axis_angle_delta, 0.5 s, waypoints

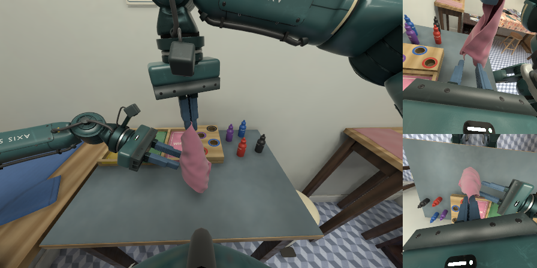R 355 23 238, -2 -5 -100, -35 94 -4, 2. L 357 67 129, -9 -91 -41, -100 9 0, 28. Base. Head 0 37. Camera 116 0 394, 80 0 -60, 0 -100 0

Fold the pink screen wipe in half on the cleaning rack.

right position: 0.0 0.0 0.0; gripper: 0.0
left position: 0.0 0.0 0.0
